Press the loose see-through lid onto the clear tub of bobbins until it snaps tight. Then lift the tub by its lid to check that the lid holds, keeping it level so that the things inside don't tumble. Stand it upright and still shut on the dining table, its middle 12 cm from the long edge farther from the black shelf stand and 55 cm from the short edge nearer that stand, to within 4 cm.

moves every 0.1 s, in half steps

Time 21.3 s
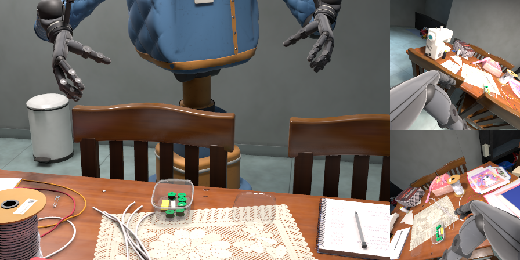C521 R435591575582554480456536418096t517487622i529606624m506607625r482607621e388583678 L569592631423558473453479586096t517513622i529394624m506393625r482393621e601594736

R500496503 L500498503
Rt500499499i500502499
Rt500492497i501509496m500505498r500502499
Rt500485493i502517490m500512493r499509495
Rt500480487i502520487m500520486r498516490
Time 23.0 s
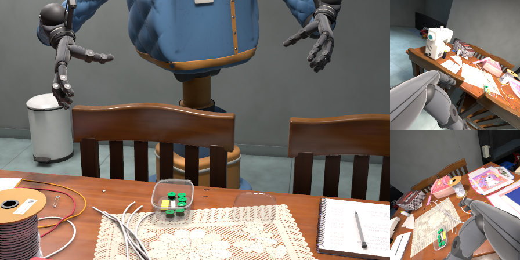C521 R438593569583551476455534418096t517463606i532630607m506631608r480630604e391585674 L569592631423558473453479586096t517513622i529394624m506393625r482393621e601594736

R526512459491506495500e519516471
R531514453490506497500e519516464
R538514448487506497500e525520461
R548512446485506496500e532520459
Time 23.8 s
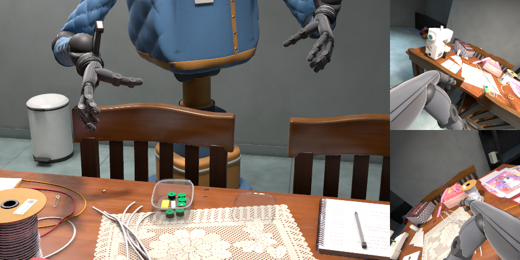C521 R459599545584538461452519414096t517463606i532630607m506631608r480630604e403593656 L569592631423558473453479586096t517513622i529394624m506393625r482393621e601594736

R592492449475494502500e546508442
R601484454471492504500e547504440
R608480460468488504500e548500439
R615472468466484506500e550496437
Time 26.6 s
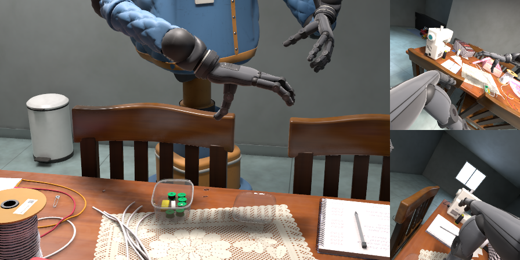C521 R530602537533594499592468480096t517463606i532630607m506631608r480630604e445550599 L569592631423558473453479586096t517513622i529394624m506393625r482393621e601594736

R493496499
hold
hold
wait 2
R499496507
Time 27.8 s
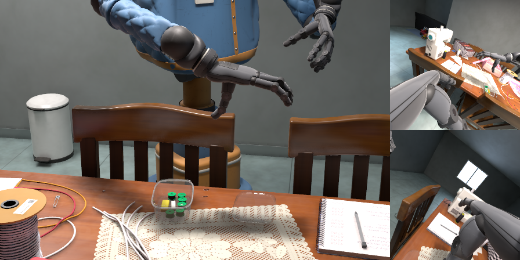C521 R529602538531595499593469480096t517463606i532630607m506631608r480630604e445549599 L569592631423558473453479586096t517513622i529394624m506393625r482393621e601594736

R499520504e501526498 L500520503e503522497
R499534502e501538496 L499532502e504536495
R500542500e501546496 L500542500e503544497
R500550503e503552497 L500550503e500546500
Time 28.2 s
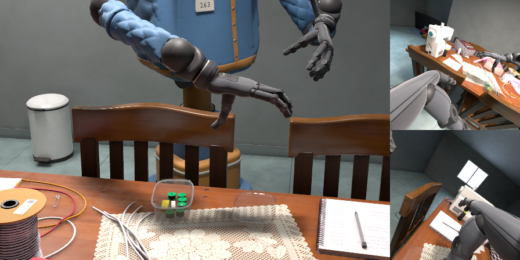C521 R529610537531595499593469480096t517463606i532630607m506631608r480630604e444557598 L569600631423558473453479586096t517513622i529394624m506393625r482393621e601602736

R500548503e503548497 L500548503e502544501
R500540503e501544496 L500542503e503542497
R500536503e499542494 L499538502e504542495
R500536503e498542493 L499538502e504542495
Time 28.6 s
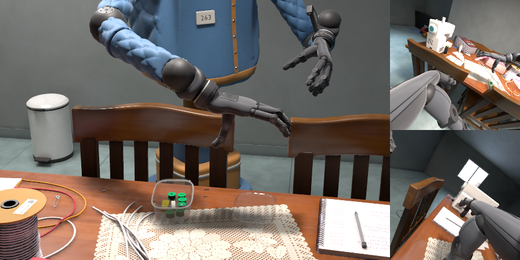C521 R529620537531595499593469480096t517463606i532630607m506631608r480630604e443567597 L570610631423558473453479586096t517513622i529394624m506393625r482393621e601611737

R500538503e498542493 L500540503e504542495
R497538503e498542493 L500538503e504542495
R497536503e498542493 L500536503e504542495
R500536503e498542493 L500538503e504542495
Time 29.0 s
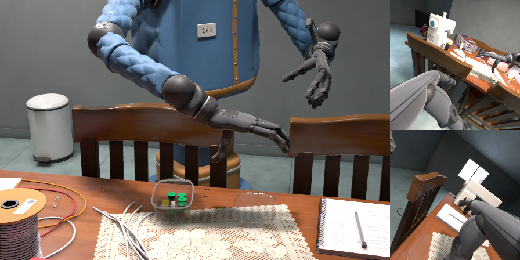C521 R529630537531595499593469480096t517463606i532630607m506631608r480630604e441576596 L570619631423558473453479586096t517513622i529394624m506393625r482393621e602621736

R500538503e498544493 L500540503e504544495
R500538503e498544493 L499538502e504544495
R500534503e496542492 L497536503e507542495
R500530503e494540492 L499532504e508542494
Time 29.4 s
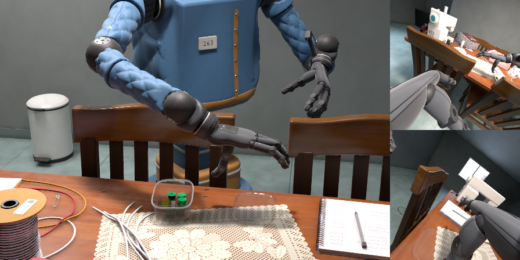C521 R529639537531595499593469480096t517463606i532630607m506631608r480630604e440585594 L569628631423558473453479586096t517513622i529394624m506393625r482393621e603631736

R499522504e492536491 L500524503e509540489
R499510504e495522493 L500510503e508524491
R497498503
hold
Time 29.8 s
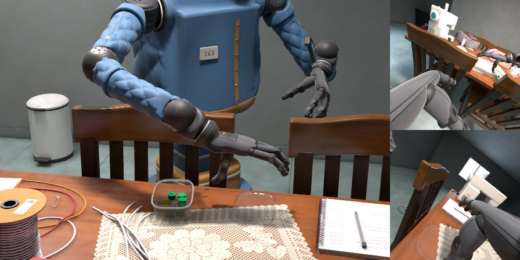C521 R529642537531595499593469480096t517463606i532630607m506631608r480630604e437589593 L570631631424558472453479586096t517513622i529394624m506393625r482393621e605636735

R500498503
hold
hold
R508512496501500514500t500505503i499494505m500495504r501495504
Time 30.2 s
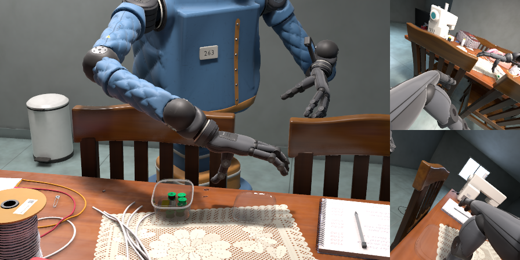C521 R529642537531595499593469480096t517463606i532630607m506631608r480630604e438589593 L569632631423558473453479586096t517513622i529394624m506393625r482393621e605636735

R515528489505498528500t500508508i499488509m500490509r501490509 L499498502
R519532487506496534500t500512510i499487510m500488510r501489509
R515534489504498532500t500513509i499488509m500488509r501489509
R511536493504500524500t500508504i500498501m500499500r501494504
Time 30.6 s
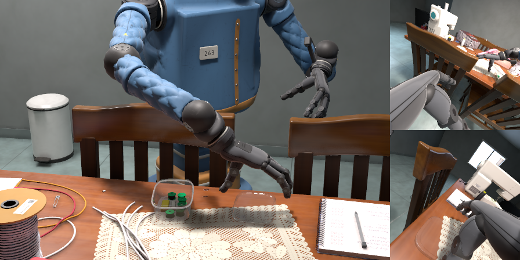C521 R532649535509600504598492481096t517475616i530617617m506618618r481619614e454587591 L569632631423558473453479586096t517513622i529394624m506393625r482393621e605636735

R505538497503500515500t500509504i500496501m500498500r501495503
R503534500t500497498i500496502m500495503r500496502
R500524503t500501500i500498502m500496503r500497502
R497510503t500501500i500498502m500496503
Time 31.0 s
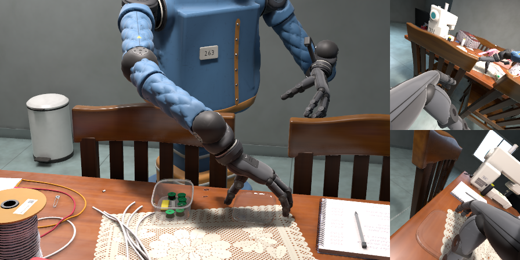C521 R533657534502600505598499481096t517479618i530612620m506614621r481613618e462590592 L569632631423558473453479586096t517513622i529394624m506393625r482393621e605636735

Rt500504502i500496502m500497501r500499501
Rt500516505i499488504m500493502
Rt500499499i500500501m500500501
R499498504t500500501i500501500m500500501r500497502
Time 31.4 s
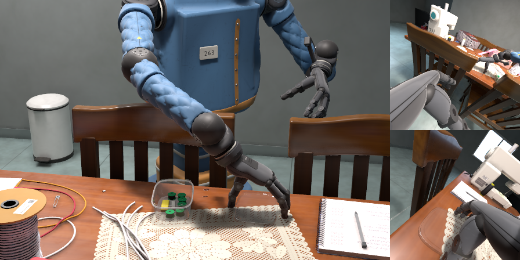C521 R532658534503600505598498481096t517489622i529606623m506609622r481612618e462590592 L569632631423558473453479586096t517513622i529394624m506393625r482393621e605636735

Rt500497500i500499501m500497502r501495503
Rt500502501i499494502m500495502r501494502
Rt500506502i500496502m500495502r501494501
Ri500498501m500495501r500495500
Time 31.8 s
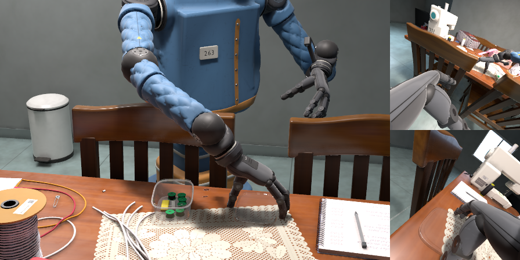C521 R533658534503600505598498481096t517487622i529604624m506608624r482605621e462590592 L569632631423558473453479586096t517513622i529394624m506393625r482393621e605636735

Rt500503501i500495501m500495501r500495500
Ri499493500r500495500
Rt500497499i500499500m500494500r500495500
Rr500495500
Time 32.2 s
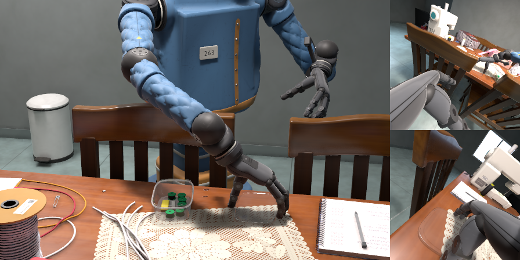C521 R533657534503600505598498481096t517487622i529601624m506605624r483599621e462590592 L569632631423558473453479586096t517513622i529394624m506393625r482393621e605636735

Rm500495500r500499500
Rm500494500r500501500
Rm500494500
Rm500493501
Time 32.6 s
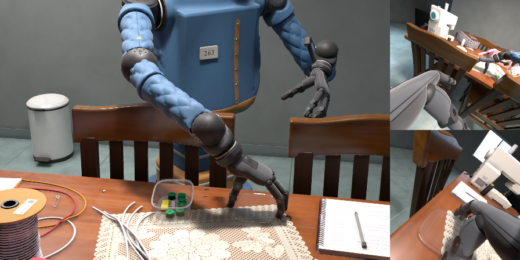C521 R533658534503600505598498481096t517486621i529602624m506600624r483599621e462590592 L569632631423558473453479586096t517513622i529394624m506393625r482393621e605636735

Ri500499500m500498501r500499500
Rt500505502i500496501m500497501
R500498503t500508502i500495501r500498500
R500496503
Rt500506502
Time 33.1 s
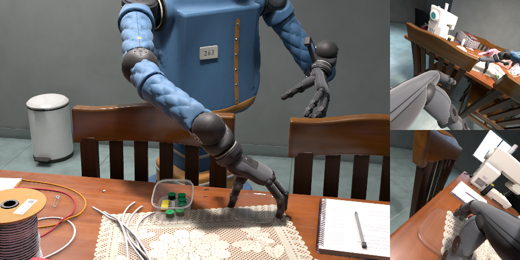C521 R533657534503600505598498481095t517488622i528599625m506599624r483598621e462590592 L569632631423558473453479586096t517513622i529394624m506393625r482393621e605636735

R497488503t500510503i499493500m500493500r500498500
R497466503
R495440503
R489422504500498500500
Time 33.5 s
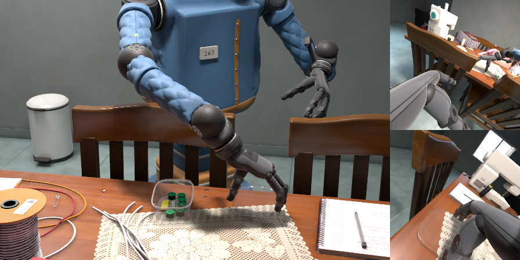C521 R532651534503600505598498481094t517487622i528597624m506597624r483597621e459587591 L569632631423558473453479586096t517513622i529394624m506393625r482393621e605636735

R475420505500494500500r500498501
R451440506500492500500
R428464508500492500500
R417484509500492500500r500500499
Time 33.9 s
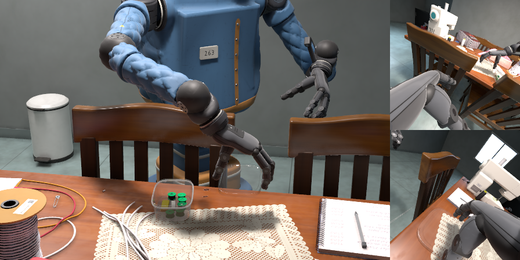C521 R522639534502600504599499486094t517487622i528597624m506597624r483596621e447580590 L569632631423558473453479586096t517513622i529394624m506393625r482393621e605636735

R413496508501490498500
R413504508503490500500
R414504509502492501500r500498501
R414506509500492500500
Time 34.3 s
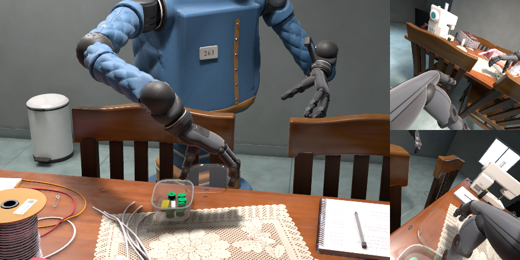C521 R503639535502600505600498493094t517487622i528597624m506597624r483597620e433581592 L569632631423558473453479586096t517513622i529394624m506393625r482393621e605636735

R416508508500490500500
R430518507
R448520506500496500500r500499500
R472512505
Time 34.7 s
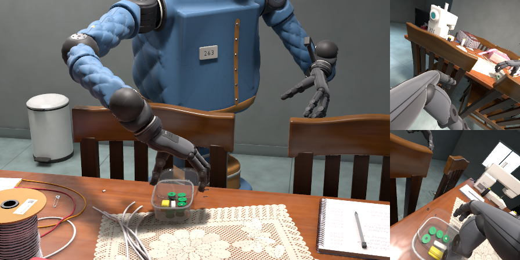C521 R487643536502600505600498498094t517487622i528597624m506597624r483596621e424582595 L569632631423558473453479586096t517513622i529394624m506393625r482393621e605636735

hold
R500498503
hold
hold
hold
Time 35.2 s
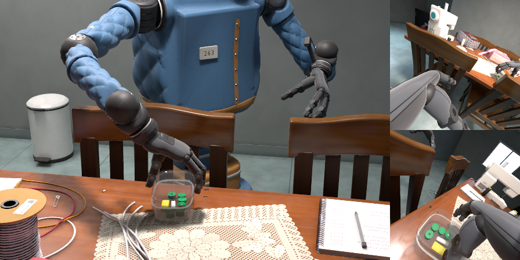C521 R486644536502600505600498498094t517487622i528597624m506597624r483596621e424582596 L569632631423558473453479586096t517513622i529394624m506393625r482393621e605636735

R499500502
R496506499
R497510500
R499510502
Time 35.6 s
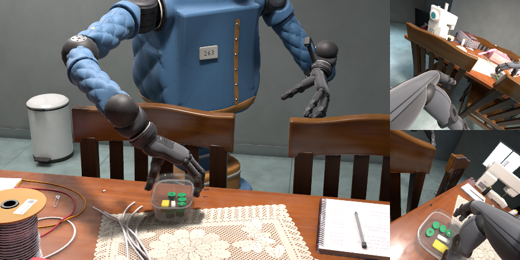C521 R486646536502600505600498498094t517487622i528597624m506597624r483596621e425583596 L569632631423558473453479586096t517513622i529394624m506393625r482393621e605636735

R500508503
R500506503
R500506503
R500508503
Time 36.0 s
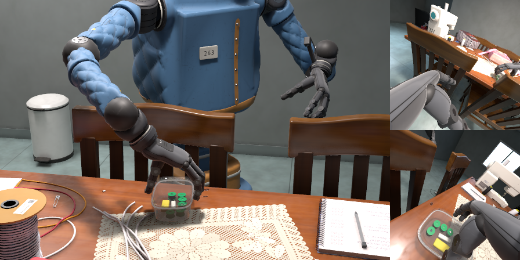C521 R486648536502600505600498498094t517486622i528597624m506597624r483596621e425584595 L569632631423558473453479586096t517513622i529394624m506393625r482393621e605636735

R500510503
R500514503
hold
hold
hold
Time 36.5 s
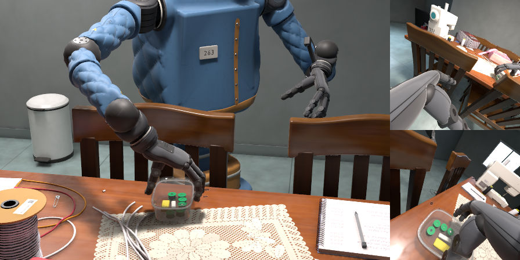C521 R486648535502600505600498498095t517486621i528597624m506597624r483596621e426584595 L569632632423558473453479586096t517513622i529394624m506393625r482393621e605636735

R499512504t500518505i500493502m500494501
R499514504t500525506i499490502m500492501
R499518504t500526505i499489501r500498500
R499520504
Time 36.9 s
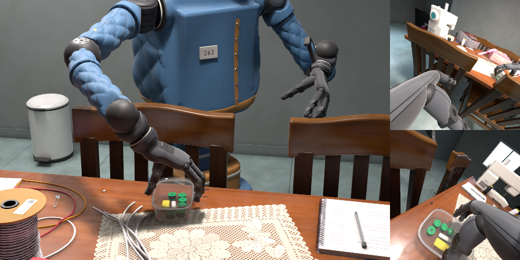C521 R486649535502600505600498498094t517486621i528596625m506597624r483596621e426584595 L569632632423558473453479586096t517513622i529394624m506393625r482393621e605636735

R499526504
R497528503t500525505m500491500r500497500
hold
hold
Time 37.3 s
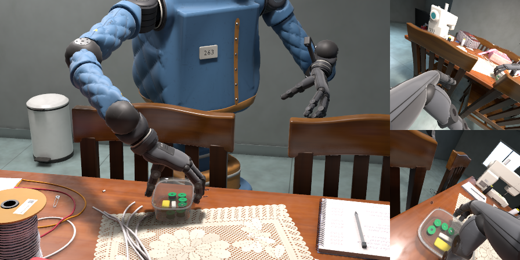C521 R486650535502600504600498498095t517485621i528596624m506596624r483595621e427585595 L569632632423558473453479586096t517513622i529394624m506393625r482393621e605636735

R496512505
R496500505r500496501
R496490505
R499482504
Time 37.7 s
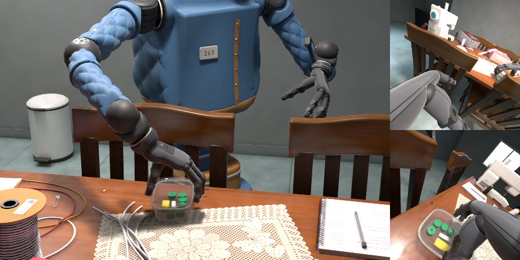C521 R486649535501600505600499498094t517486621i528596624m506596624r483595621e426584595 L569632631423558473453479586096t517513622i529394624m506393625r482393621e605636735

R499472504r500497500
R499462504
R500454503
R500448503
